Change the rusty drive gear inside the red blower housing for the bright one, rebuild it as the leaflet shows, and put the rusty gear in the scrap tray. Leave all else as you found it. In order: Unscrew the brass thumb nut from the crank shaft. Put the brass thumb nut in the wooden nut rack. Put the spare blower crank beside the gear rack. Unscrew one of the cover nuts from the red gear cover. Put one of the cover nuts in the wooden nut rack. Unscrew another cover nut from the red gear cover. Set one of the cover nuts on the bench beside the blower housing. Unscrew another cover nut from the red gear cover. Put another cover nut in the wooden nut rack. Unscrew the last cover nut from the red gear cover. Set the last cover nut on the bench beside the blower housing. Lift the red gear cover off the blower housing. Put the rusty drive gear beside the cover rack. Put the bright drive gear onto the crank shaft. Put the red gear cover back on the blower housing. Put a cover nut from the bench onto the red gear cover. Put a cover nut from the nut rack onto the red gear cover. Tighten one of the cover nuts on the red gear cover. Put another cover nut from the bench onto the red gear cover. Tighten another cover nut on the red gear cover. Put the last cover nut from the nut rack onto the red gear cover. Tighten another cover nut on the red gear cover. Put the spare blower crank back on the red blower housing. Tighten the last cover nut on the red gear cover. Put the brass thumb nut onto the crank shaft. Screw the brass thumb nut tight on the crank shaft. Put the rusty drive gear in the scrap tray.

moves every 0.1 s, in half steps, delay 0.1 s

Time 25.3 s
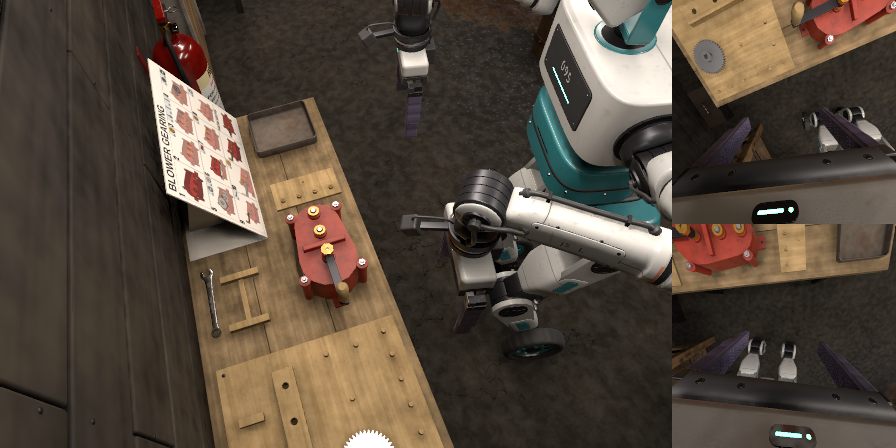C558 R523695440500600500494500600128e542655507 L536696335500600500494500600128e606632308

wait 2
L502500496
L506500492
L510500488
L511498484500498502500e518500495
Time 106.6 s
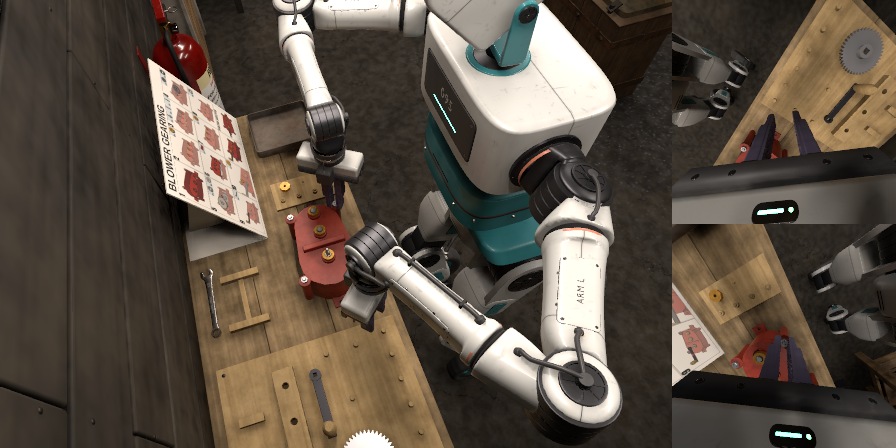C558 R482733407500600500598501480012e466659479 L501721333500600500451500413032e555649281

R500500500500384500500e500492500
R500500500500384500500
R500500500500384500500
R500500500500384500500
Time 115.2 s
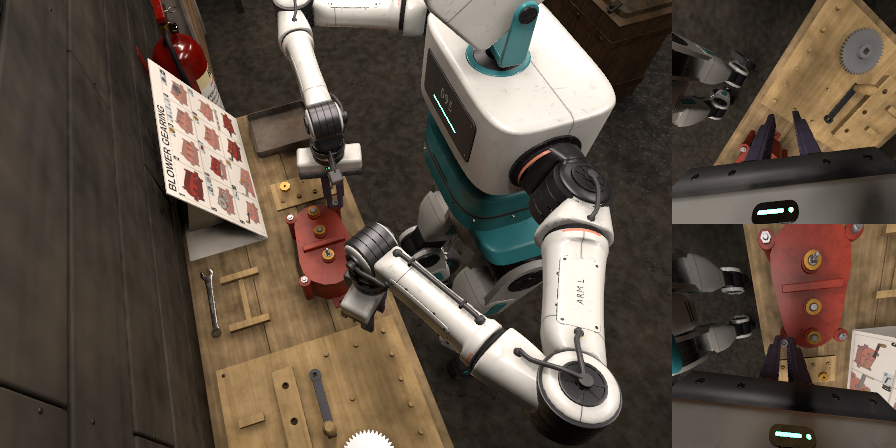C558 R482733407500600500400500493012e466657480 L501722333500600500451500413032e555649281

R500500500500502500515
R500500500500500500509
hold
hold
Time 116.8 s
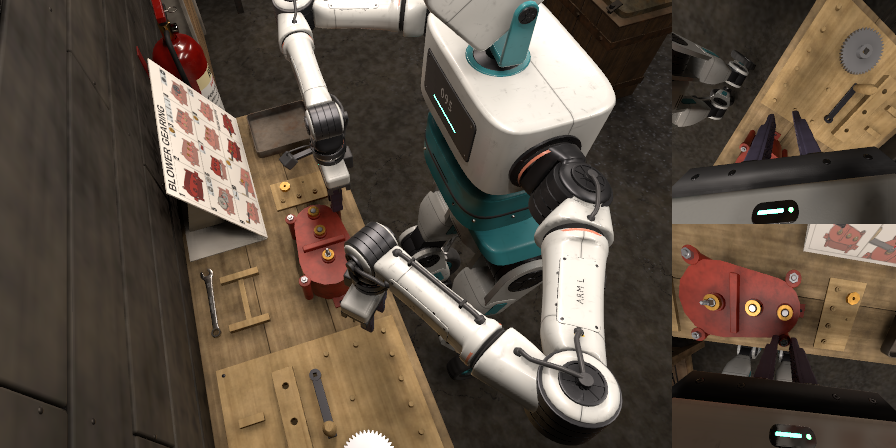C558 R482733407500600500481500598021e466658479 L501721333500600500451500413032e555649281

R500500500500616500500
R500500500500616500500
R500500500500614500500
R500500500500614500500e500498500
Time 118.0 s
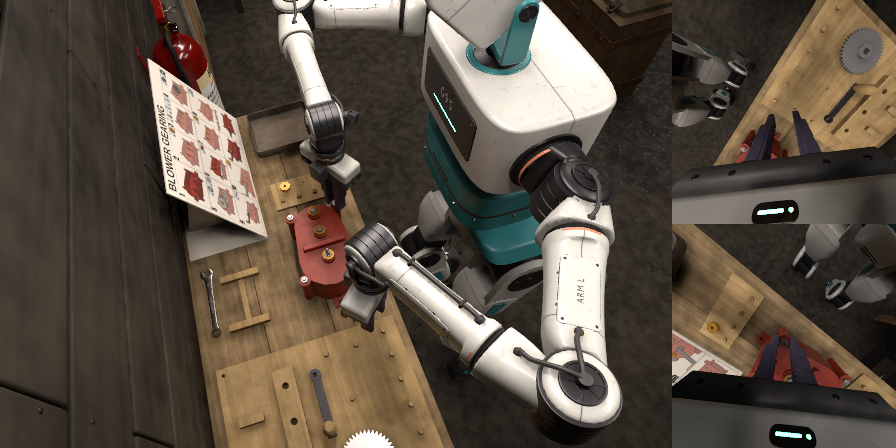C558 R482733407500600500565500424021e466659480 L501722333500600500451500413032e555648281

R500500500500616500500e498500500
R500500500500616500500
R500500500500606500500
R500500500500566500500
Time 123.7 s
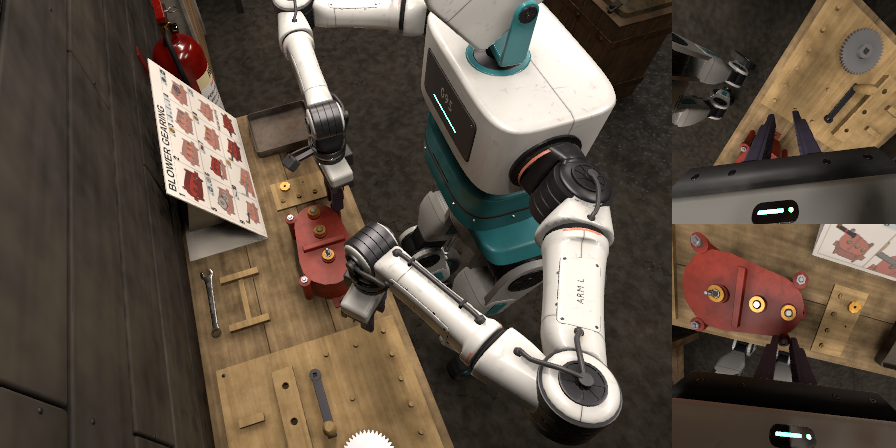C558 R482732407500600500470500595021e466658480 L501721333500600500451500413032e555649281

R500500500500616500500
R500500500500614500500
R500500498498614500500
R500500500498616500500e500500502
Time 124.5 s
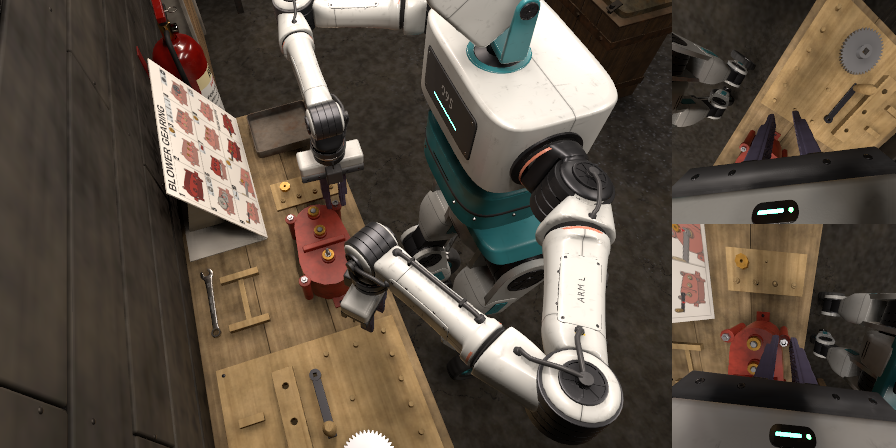C558 R482732407500600500599500513021e466658480 L501722333500600500451500413032e555648281

R500498500500616500500
R500500500500614500500
R500502500500614500500
R500500500500616500500
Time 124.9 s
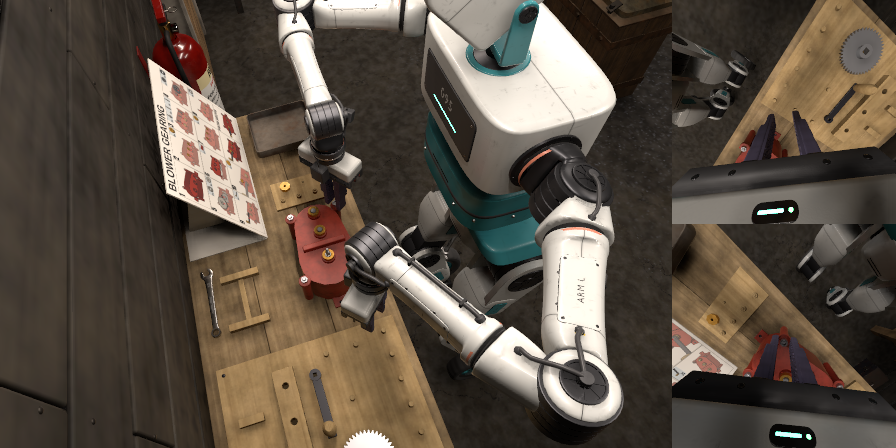C558 R482732407500600500574500432021e466659480 L501721333500600500451500413032e555648281

R500500500500616500500e498498500
R500500500500614500500
R500500500500614500500
R500500500500590500500
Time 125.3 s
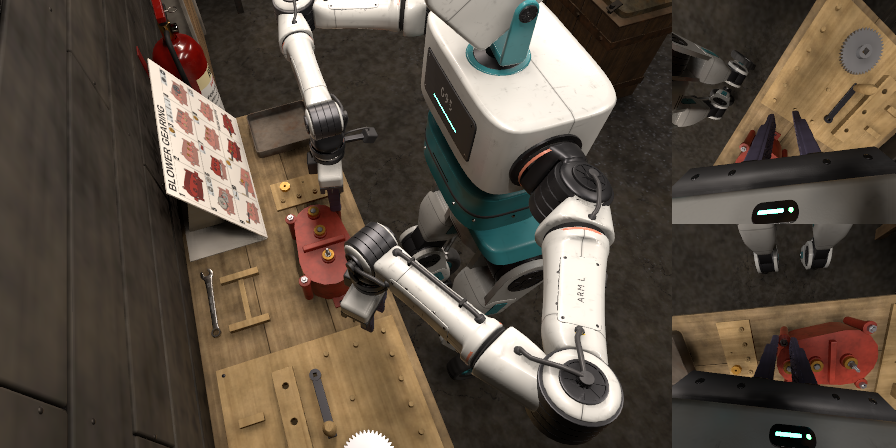C558 R482732407500600500496500400021e466659480 L501721333500600500451500413032e555648281

R500500500500544500500
hold
hold
R500500500500498500479
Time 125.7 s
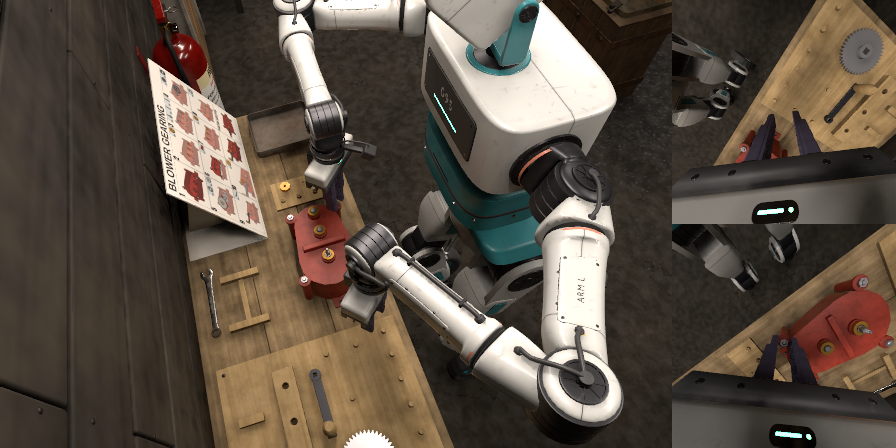C558 R482732407500600500456500410021e466660480 L501722333500600500451500413032e555648281

hold
hold
hold
hold
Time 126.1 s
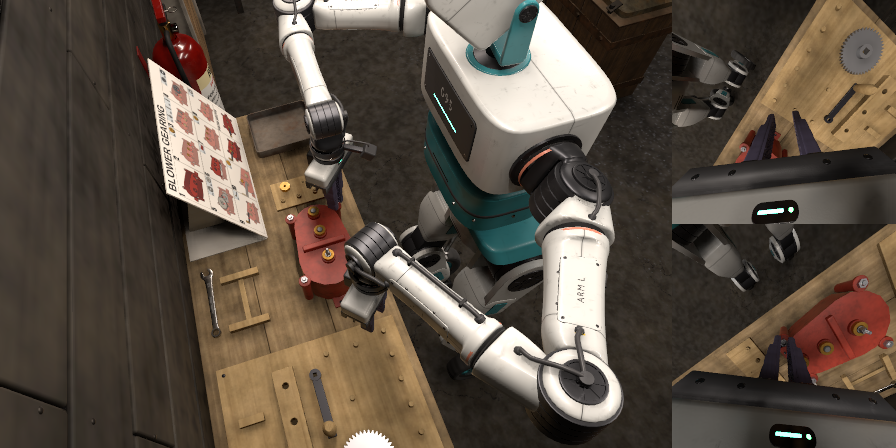C558 R482732407500600499456500410012e466660480 L501722333500600500451500413032e555648281

hold
R500500500502492500500
R500500500502454500500
R500498500500412500500
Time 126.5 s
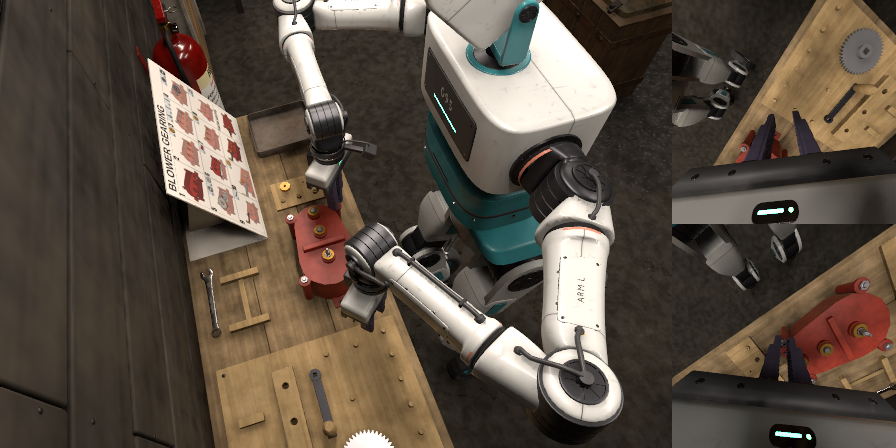C558 R482732407500600500463500407012e466660480 L501721333500600500451500413032e555648281

R500498500500392500500e498494500
R500498500500388500500
R500498500500386500500
R500498500500386500500
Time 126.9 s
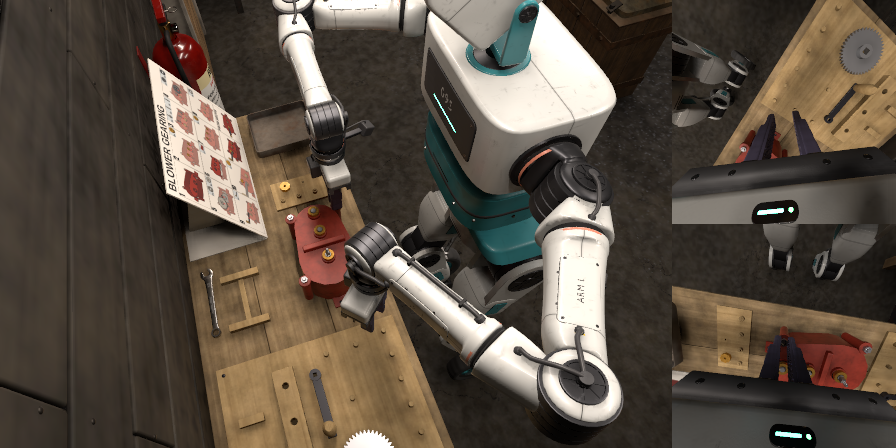C558 R482732407500600500541500409012e466659479 L501722333500600500451500413032e555648281

R500498500500388500500e500492498
R500498500500388500500
R500498500500388500500
R500498500500388500500
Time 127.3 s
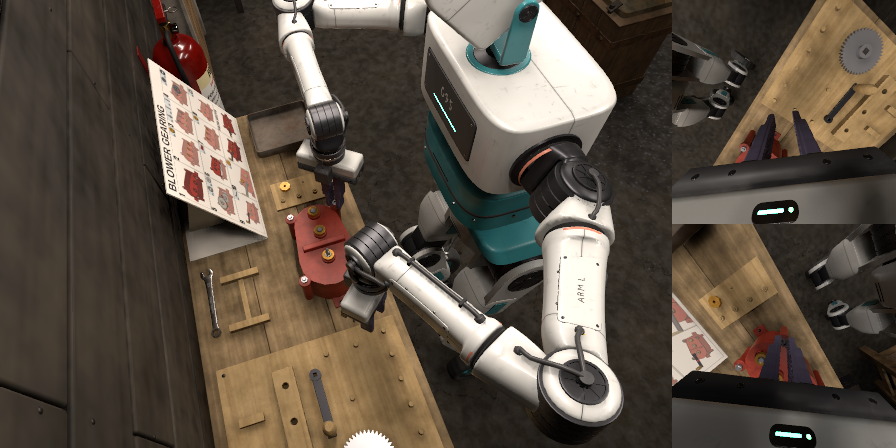C558 R482732407500600500596500472012e466658479 L501721333500600500451500413032e555648281

R500498500500388500500
R500498500500388498500
R500498500500386498500
R500498500500386500500
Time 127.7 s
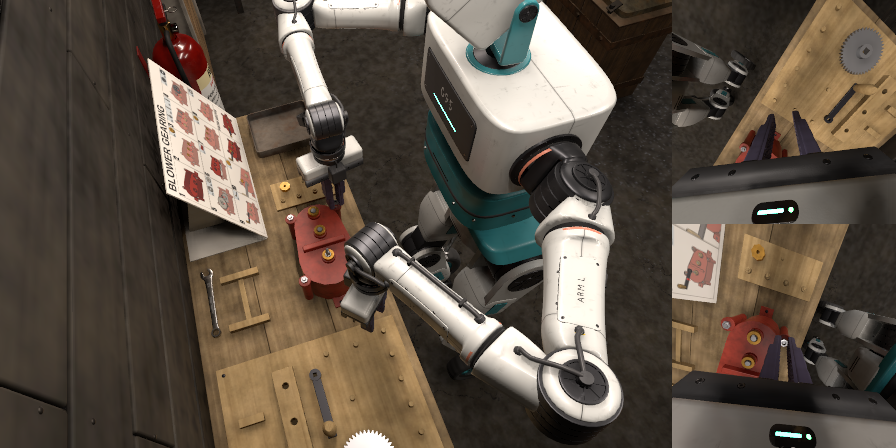C558 R482732407500600500585500553012e466658480 L501722333500600500451500413032e555648281

R500498500500388500500e500490498
R500498500500388500500
R502498500500388500500
R500498500500388500500
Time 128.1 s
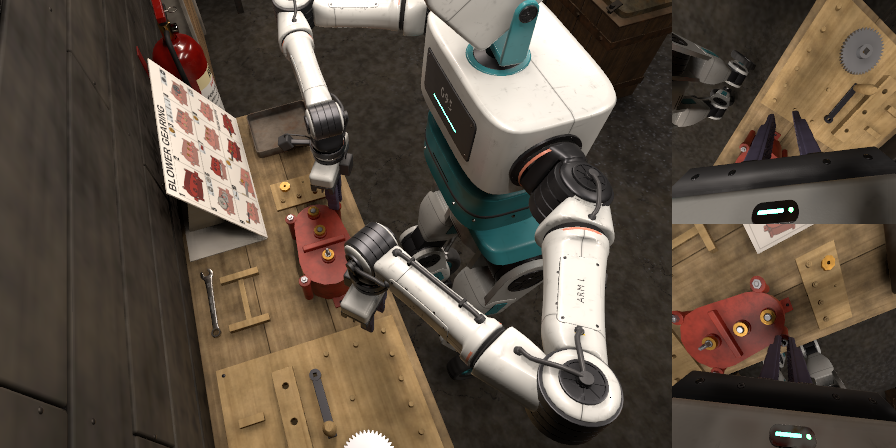C558 R482732407500600500515500599012e466657479 L501722333500600500451500413032e555648281

R502496500500388500500
R500496500500388500500
R500496500500386500500
R500500500500386500500
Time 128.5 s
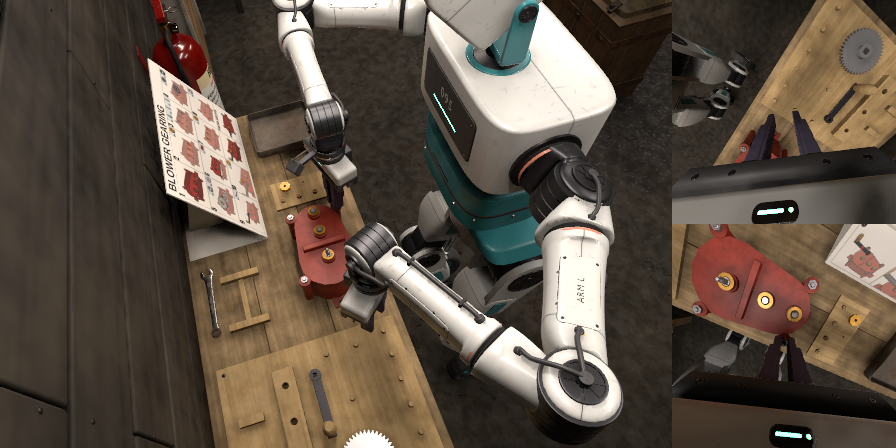C558 R482732407500600500436500576012e466657480 L501721333500600500451500413032e555648281

R500502500500388500500e500494498
R500500500500396500500
R500498500500434500500
hold
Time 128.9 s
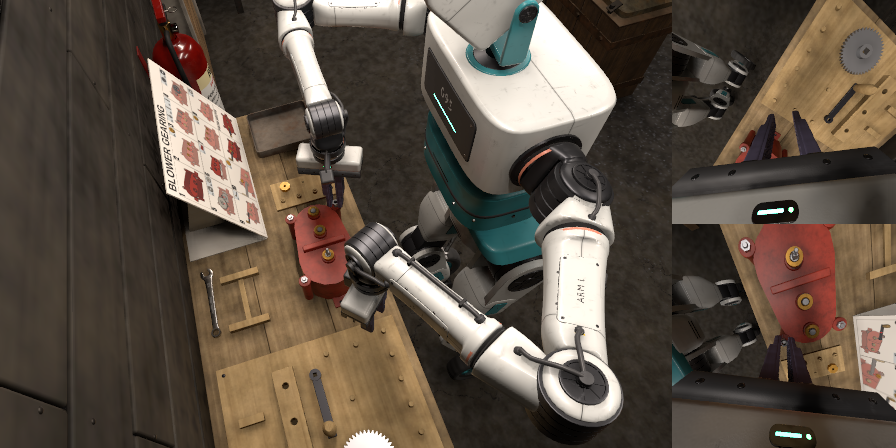C558 R482732406500600500400500508012e466657480 L501722333500600500451500413032e555648281

hold
hold
R499480506 L497502526500506500492
R497464516500506500500 L493504558500512500500
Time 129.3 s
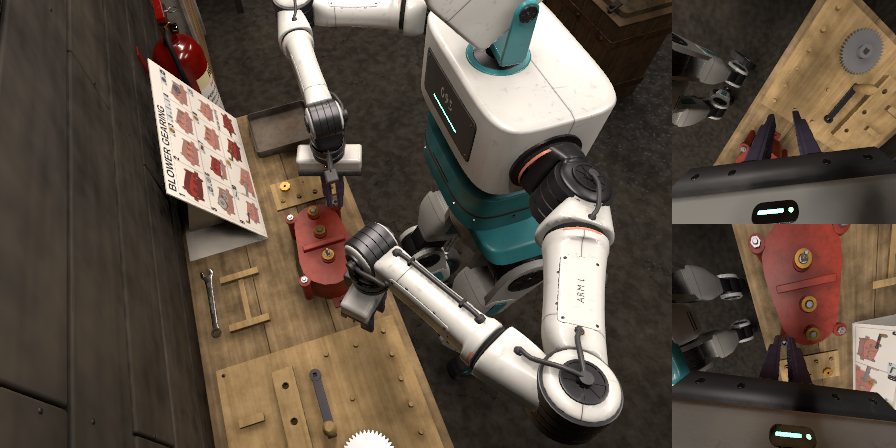C558 R482731407500600500400500504012e466657480 L501722334500600500451500413032e555648281

R491480547500518500500 L490508586500516500500
R483508578500528500500 L487510601500518500500
R480530598500534498500 L485508611500520500500
R478540604502538498500 L486510607500520500500
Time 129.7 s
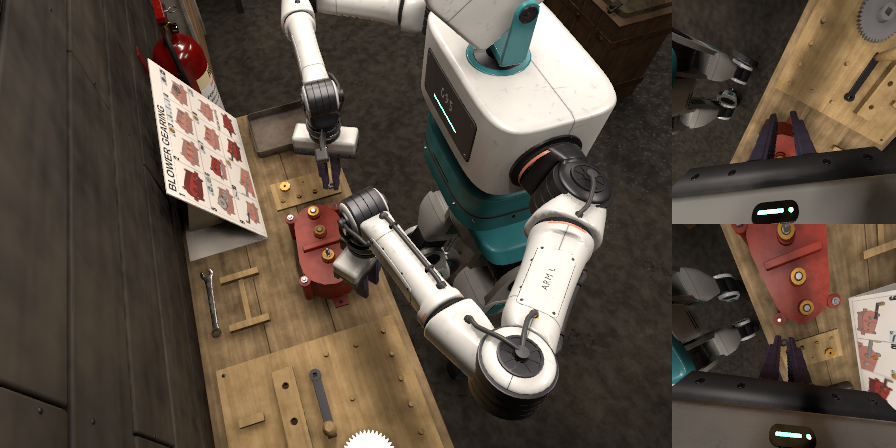C558 R480729419500600499402500520012e468655491 L499723353500600499440500420024e540647288

R479546602502538500500 L491526582502516500500
R481554592502534500500 L494540552502510500500
R487564559502522500500e531520551 L498542524e479514516
R493570525 L499536508
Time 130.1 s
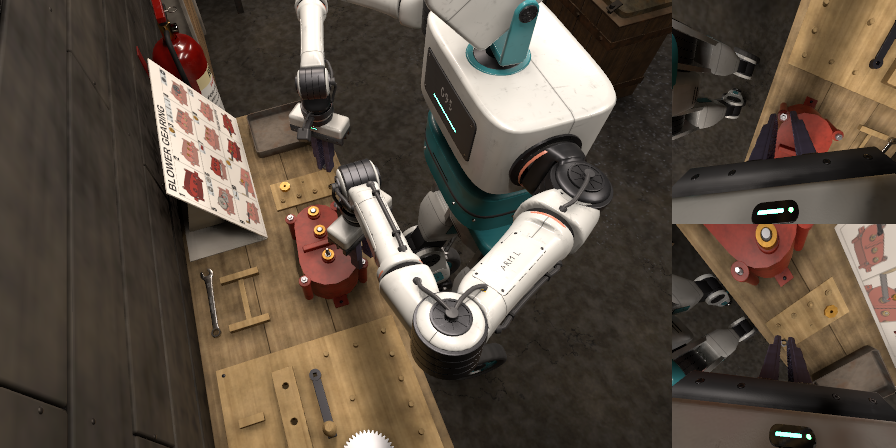C558 R475740440500600500411501545012e478661513 L497730369500600499432500427024e523648299

R499558506502502502500 L498522500
R500542500 L500508498
R500522500
hold
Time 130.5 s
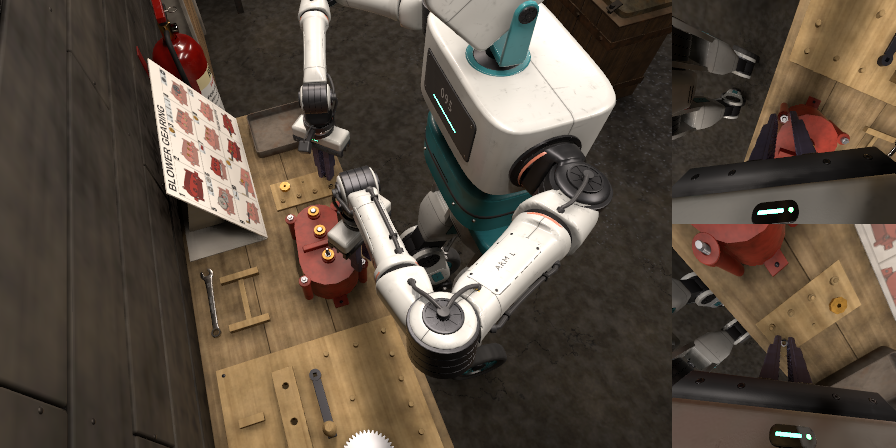C558 R475752441500600501412499547012e479665514 L497734369500600500432500427024e522650300

hold
R500500500500500500514 L500500500500500500476
R500500500500500500512
hold
hold
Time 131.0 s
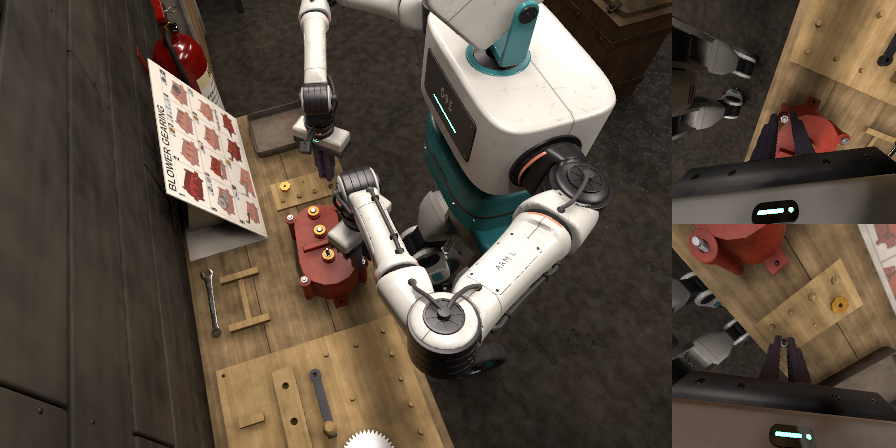C558 R475752441500600500412499547012e479666514 L497734369500600500432500427013e522650300

hold
hold
R500496500500504500500 L500500500500492500500
R500476500500522500500 L500500502500454500500
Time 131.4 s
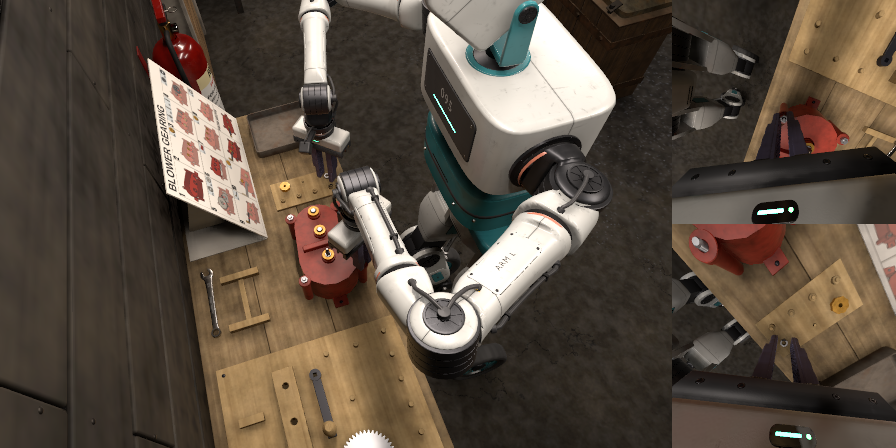C558 R475752441500600500412499547024e479666514 L497734369500600500433500426012e522650300

R500456500498546500500 L500500502502410500500
R500452500498576500500 L500500502502392500500e502498498
R500458500500602498500 L500500500500388500500
R498464500500612498500e500488500 L500500500500388500500
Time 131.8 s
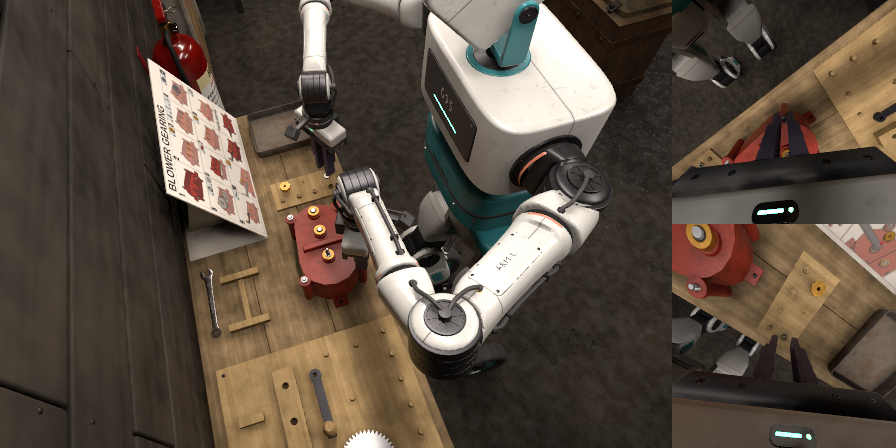C558 R475743441500600500440500580024e480663516 L497734369500600500491500400012e522650300

R498468500500614500500e500486500 L500500500500388500500
R496470499500616500500e500486500 L500500500500388500500
R491474496500616500500 L500500500500388500500
R487476495500614500500 L500500500500388500500
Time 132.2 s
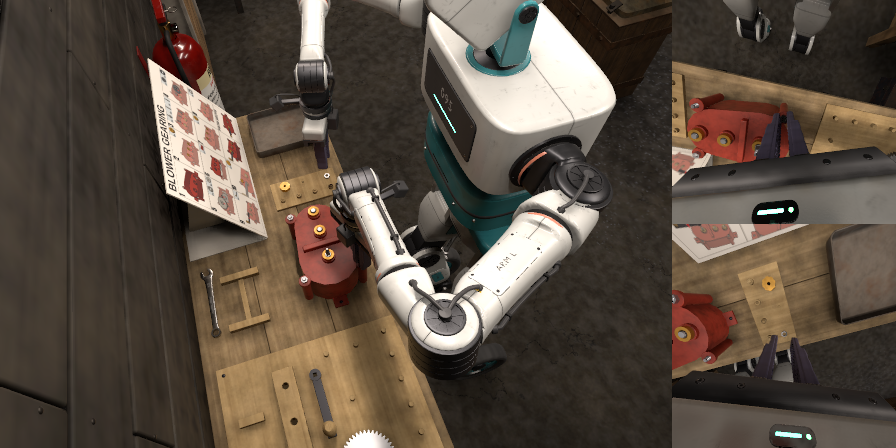C558 R474736441500600500523500597024e480661516 L497734369500600500569500428012e522650300

R485478495500614498500 L500500500500388500500e500496500
R481480494500614500500 L500500500500388500500
R479482494500614500500 L500500500500388500500
R477484494500614500500e495492493 L500500500500388500500e497498504
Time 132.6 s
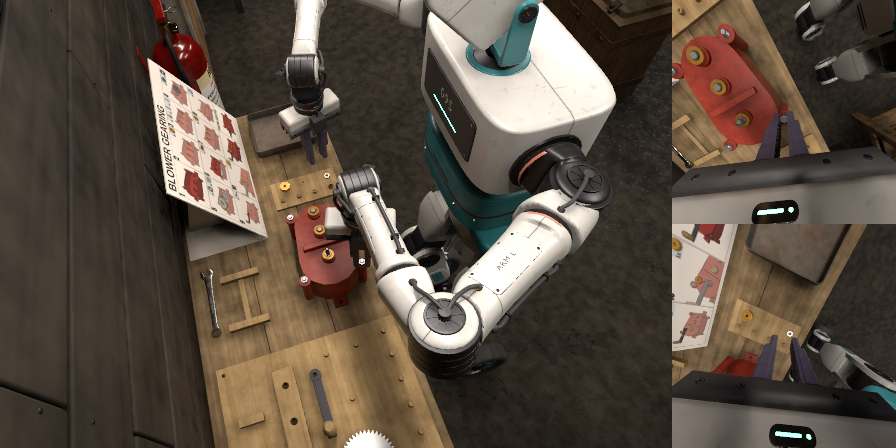C558 R470731440500600500589500545024e479660515 L497733369499600500600501504012e522650300

R475484493500614500500e495488493 L500500500500390500500
R473484493500614502500 L500502500500390500500
R473486493500614500500 L500502500502388500500
R471486492500616500500 L500502500502388500500e503500496
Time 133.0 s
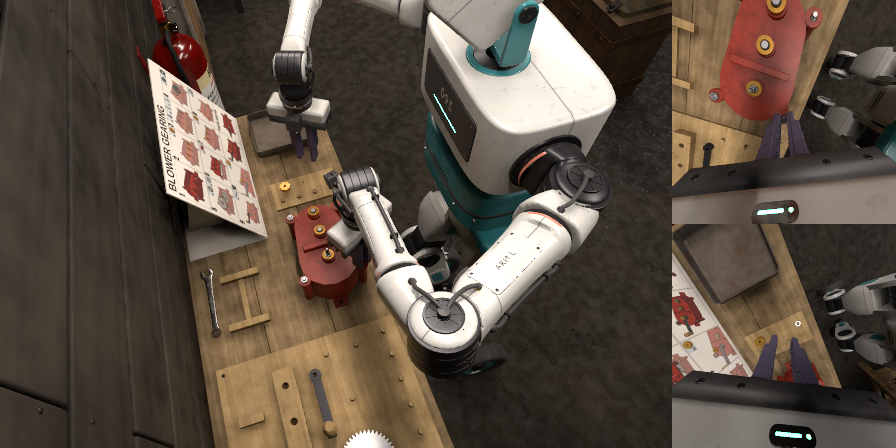C558 R465728439500600500592500461024e478658513 L497733369499600499563501578012e522650300

R471486492500616500500 L500502500500388500500
R469486492500614502500 L502502500500388498500e500498498
R471488492500614502500 L502502500502388500500
R471486492500614500500e494488489 L502502500502388500500
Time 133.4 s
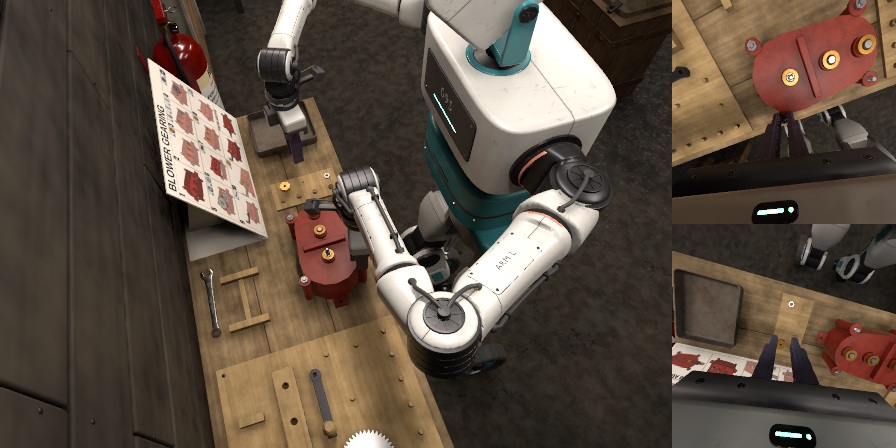C558 R458725437500600500530500404024e476657510 L497733369500600500483500599012e522650300

R471486492500614500500 L502502500502388500500e502498498
R471486492502612500500 L502502500502388498500
R475488493502602500500 L502502500502388498500
R485492495500564500500 L500502502502388500500e500498500
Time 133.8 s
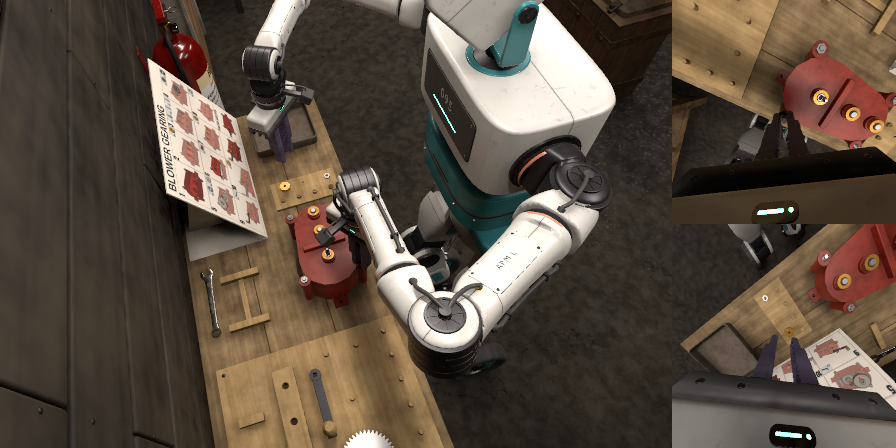C558 R452722435500600500448500415024e475655507 L497733369500600500415500553012e522650300

R494498497 L500502502500396500500
L500502502500436500500
R500502500500500500500 L500502502500478500500
hold
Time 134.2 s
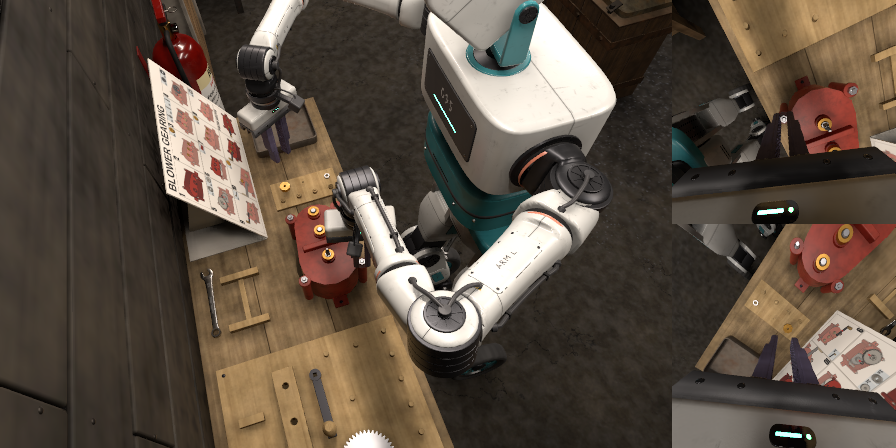C558 R451721435500600500433500426024e474655506 L497733369500600499400500495012e522649300

hold
L500502502502500500514
L500502502502500500509
hold
L500502500500502500500
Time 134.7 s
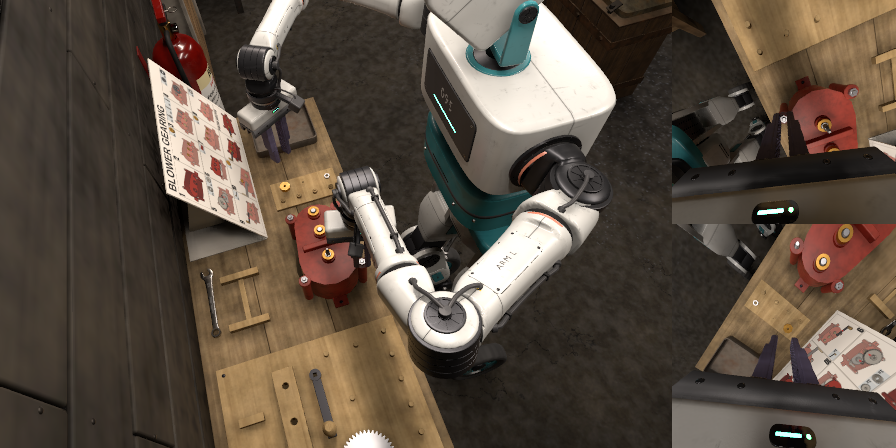C558 R451721435500600500433500426024e474655506 L497733369500600500400500494016e522650300

L500500500
hold
L500500500500508500500
L500500500500550500500
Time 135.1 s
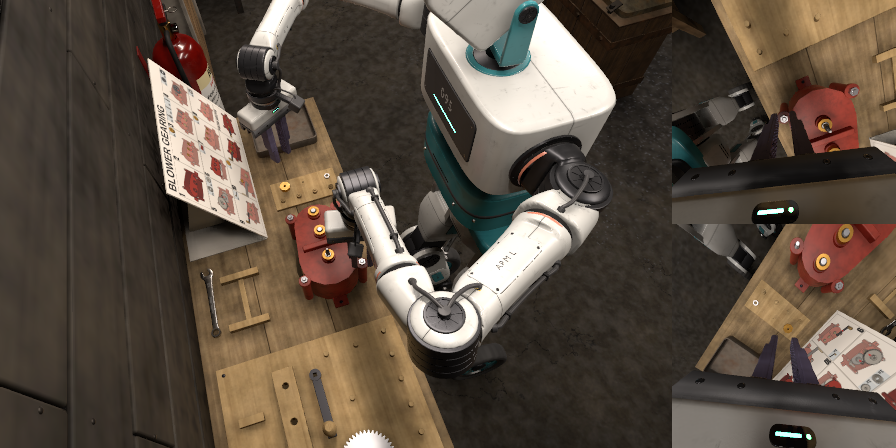C558 R451721435500600500433500426024e474655506 L497734369500600500400500495021e522650300

L498500500500594500500
L500500500500612500500e500496500
L500500500500616500500
R500500500 L500500502500618500500
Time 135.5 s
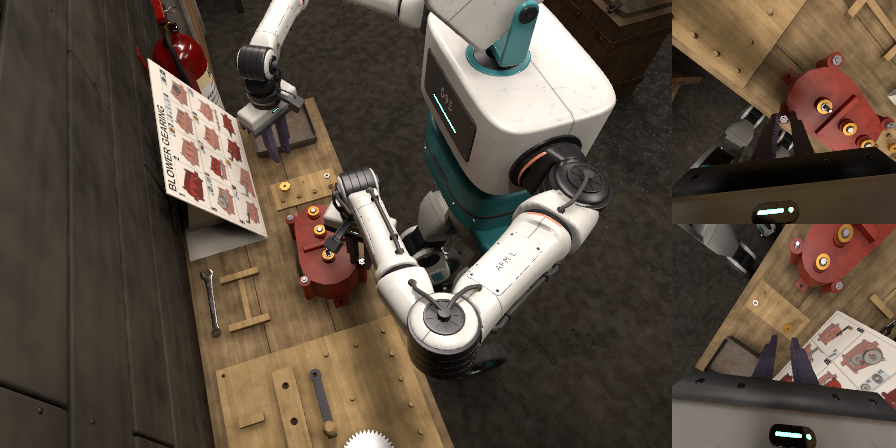C558 R451721435500600500433500426024e474655506 L497734369500600500414500550021e522650300

L500500500500616500500e500502500
L500500500500616500500
L500500500500618500500
L500500500500618500500e500496502
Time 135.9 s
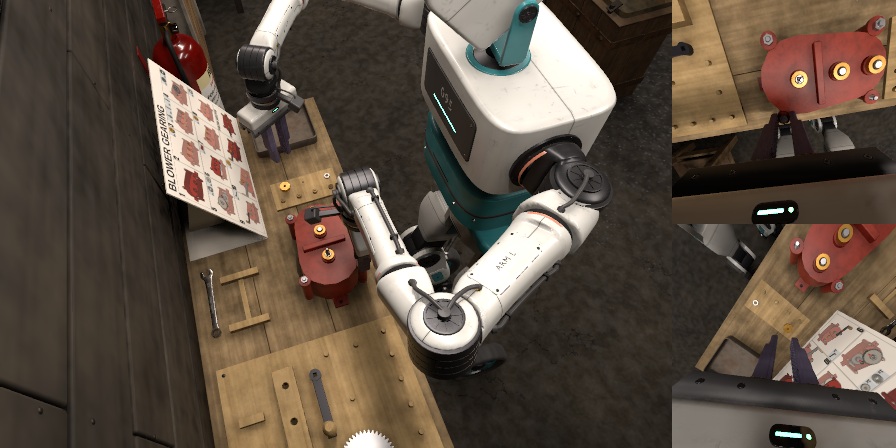C558 R451721435500600500433500426024e474655506 L497734369500600500484500599021e522650300

L500500500498616500500
L500500500498616500500
L500500500500616500500e500500500
L500500498500616500500
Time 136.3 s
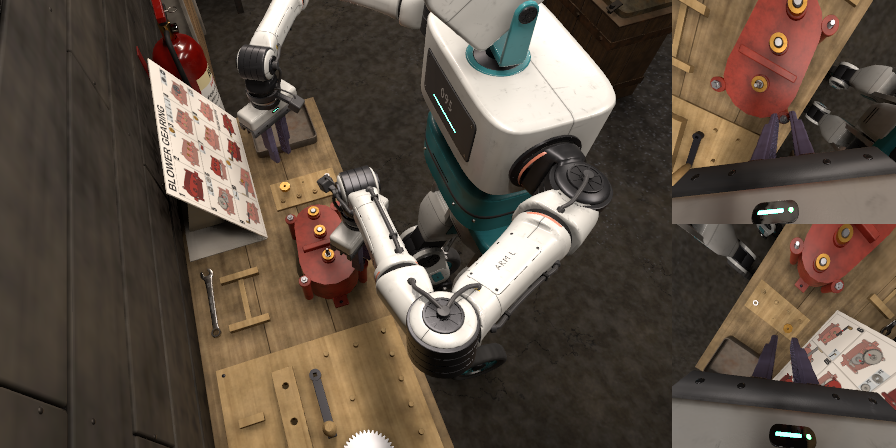C558 R451721435500600500433500426024e474655506 L497734369500600500567500574021e522650300

L500500500500618500500
L500500500500618500500e500500500
L500500500500616500500
L500500500500616500500
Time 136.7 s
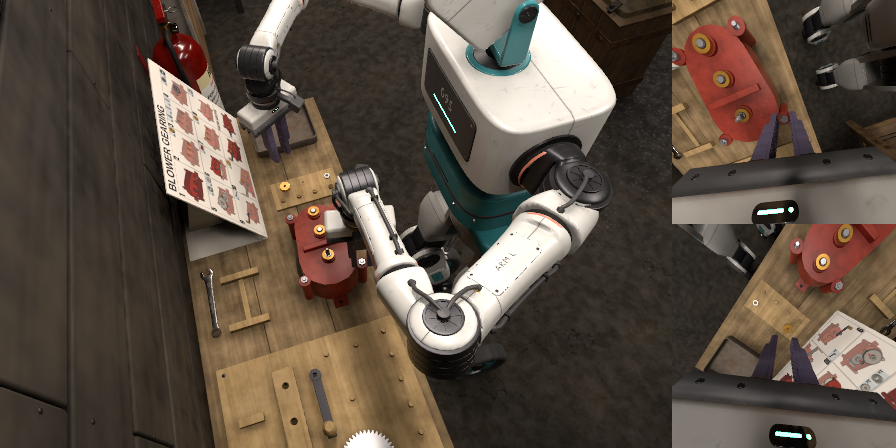C558 R451721435500600500433500426024e474655506 L497734369500600500600500495021e522650300

L500500500500616500500e500496500
L500500500500616500500
L500500500500618500500
L500500500500618500500e500500500
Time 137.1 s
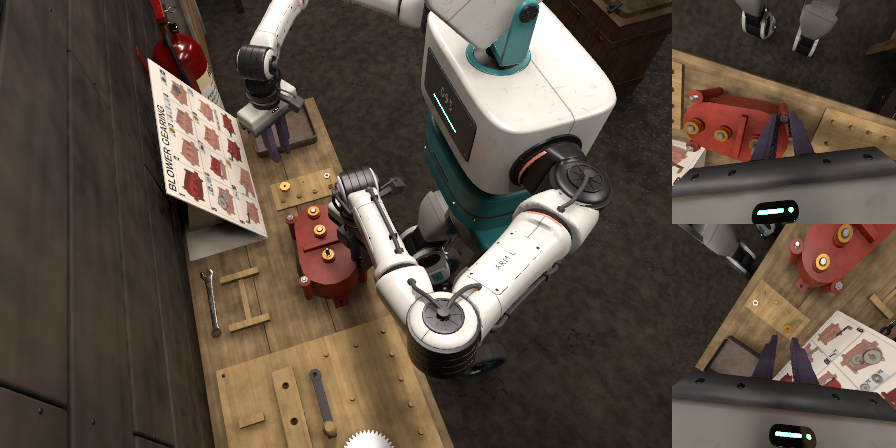C558 R451721435500600500433500426024e474655506 L497734369500600500560500420021e522650300

L500500500500616500500
L500500500500616500500
L500500500500618500500e503498496
L500500500500618500500
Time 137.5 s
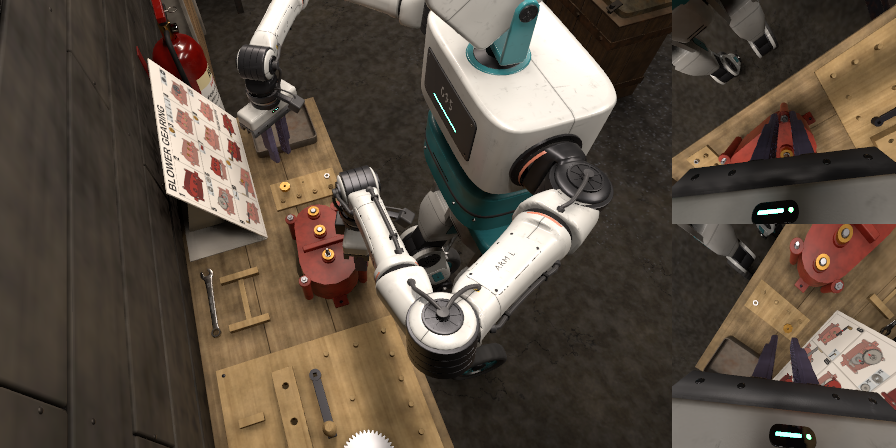C558 R451721435500600500433500426024e474654506 L497734369500600500476500403021e522651300

L500500500500608500500
L500500500500566500500
L500500500500524500500
hold
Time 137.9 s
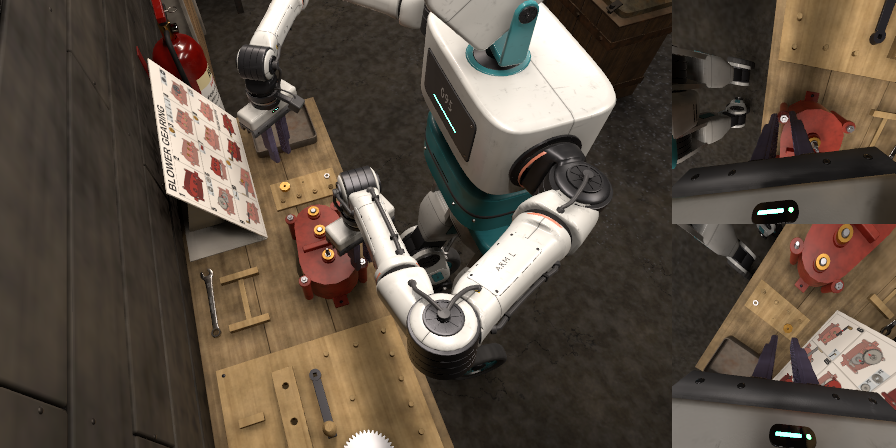C558 R451721435500600500433500426024e474655506 L497734369500600500417499444021e522651300

hold
L500500500500498500479
hold
hold
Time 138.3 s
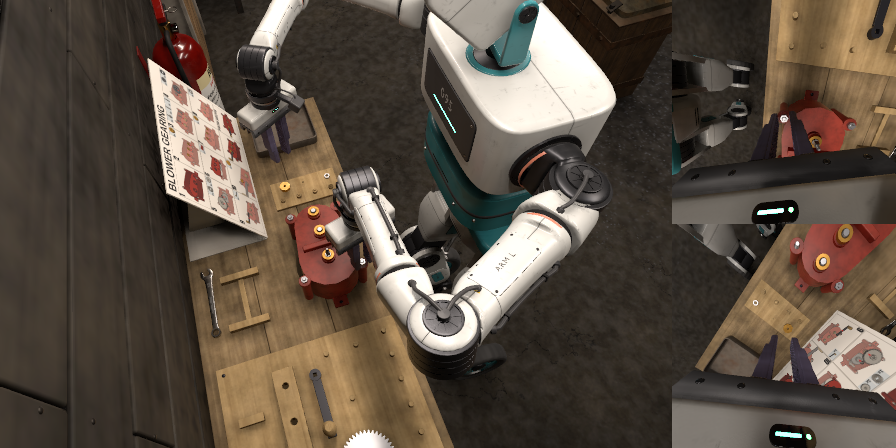C558 R451721435500600500433500426024e474655506 L497734369500600500416499445021e522651300

hold
L500500500500492500500
L500500500500452500500e500494500
L500500500502408500500
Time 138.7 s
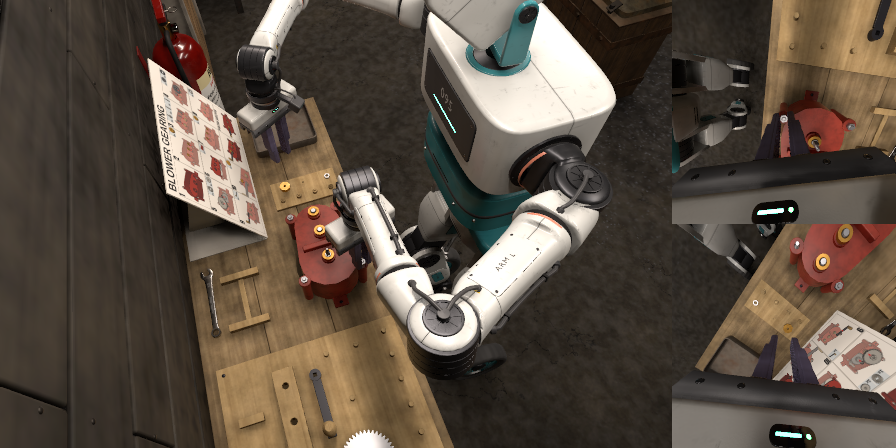C558 R451721435500600500433500426024e474655506 L497734369499600500418499443014e522651300

L500500500502388500500
L500500500500384498500e500500498
L500500500500382498500
L500500502500382500500e500492500
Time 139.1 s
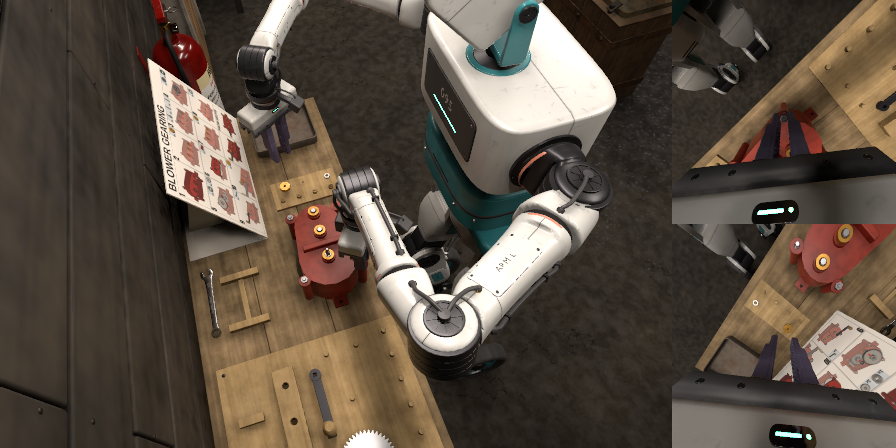C558 R451721435500600500433500426024e474655506 L497734369500600500481500402014e522651300

L500500502500384500500
L500500502500384500500
L500500502500384500500
L500500502500384500500e500500498
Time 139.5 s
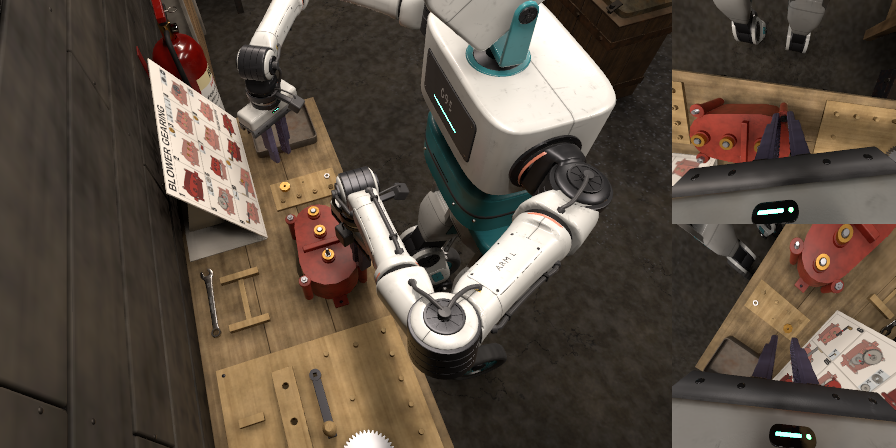C558 R451721435500600500433500426024e474655506 L497733369500600500564500423014e522650300

L500500502500382500500
L500500502500382500500e500496500
L500500502500384500500
L500500502500384500500
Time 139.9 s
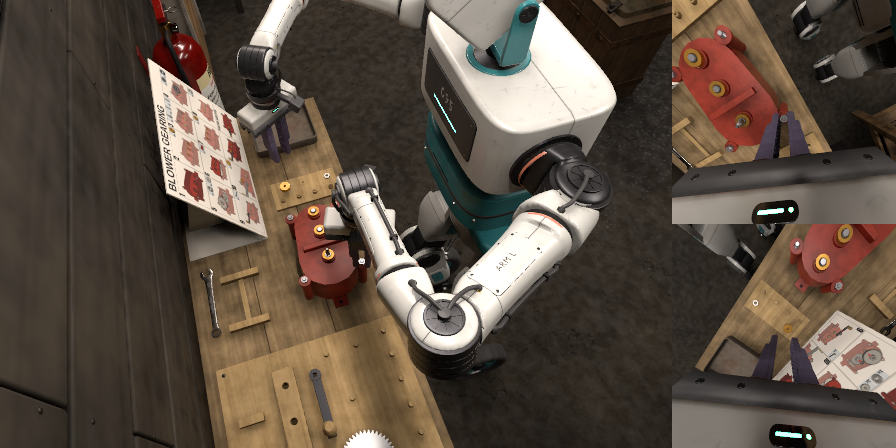C558 R451721435500600500433500426024e474655506 L497733369500600500600500502014e522650300

L500500502500384500500e500494500
L500500502500382500500
L500500502500382500500
L500500502500384502500
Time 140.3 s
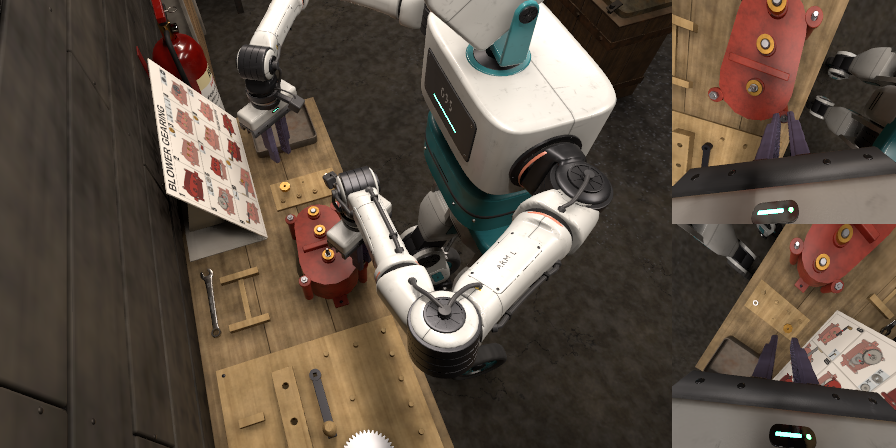C558 R451721435500600500433500426024e474655506 L497733369500600500562500578014e522649300

L498500502500384502500e500498500
L498500502500384500500
L498500502502382500500
L498500502502382500500e503496496
